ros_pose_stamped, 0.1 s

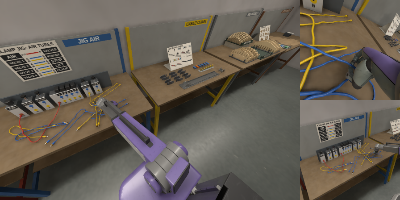R 743 -35 13, 3 10 -99, 47 -88 -7, 0, tips 17 42 102, 20 50 101, 7 33 71, -8 28 65, -17 31 57. Base. Camera 17 119 838, 51 -45 -73, -66 -75 0
pose: {position: {x: 0.7430, y: -0.0354, z: 0.0131}, orientation: {x: -0.969, y: -0.244, z: -0.025, w: 0.044}}
gripper: {position: 0.0000}
thumb: {thumb_x: 0.0170, thumb_y: 0.0418, thumb_z: 0.1023}
index: {index_x: 0.0203, index_y: 0.0501, index_z: 0.1015}
middle: {middle_x: 0.0067, middle_y: 0.0325, middle_z: 0.0707}
ring: {ring_x: -0.0077, ring_y: 0.0282, ring_z: 0.0653}
little: {little_x: -0.0169, little_y: 0.0308, little_z: 0.0572}
base: {forward: 0.0000, left: 0.0000, turn_left: 0.000}

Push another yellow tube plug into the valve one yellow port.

pose: {position: {x: 0.7097, y: -0.0630, z: 0.0306}, orientation: {x: -0.974, y: -0.223, z: -0.029, w: 0.035}}
gripper: {position: 0.0004}
thumb: {thumb_x: 0.0195, thumb_y: 0.0564, thumb_z: 0.0930}
index: {index_x: 0.0234, index_y: 0.0377, index_z: 0.0911}
middle: {middle_x: 0.0067, middle_y: 0.0325, middle_z: 0.0699}
ring: {ring_x: -0.0082, ring_y: 0.0292, ring_z: 0.0634}
little: {little_x: -0.0164, little_y: 0.0309, little_z: 0.0576}
